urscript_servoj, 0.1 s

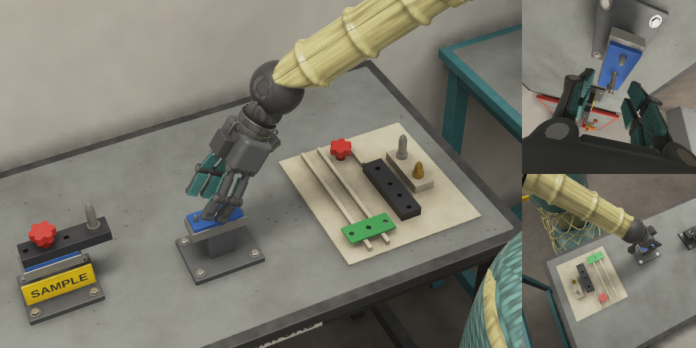R joints 136 -9 49 98 7 -26 114, 592 372 983, -8 57 -82, -99 -15 -1, 54. Torso joints 559. Camera -453 502 1996, 72 -15 -68, -25 -97 -5
servoj([2.3707, -0.1601, 0.8501, 1.7036, 0.1247, -0.4493, 1.9841])
rq_move(132)
set_torso([0.559])

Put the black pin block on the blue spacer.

servoj([2.3791, -0.1225, 0.8535, 1.7051, 0.0555, -0.5217, 1.9375])
rq_move(125)
set_torso([0.558])
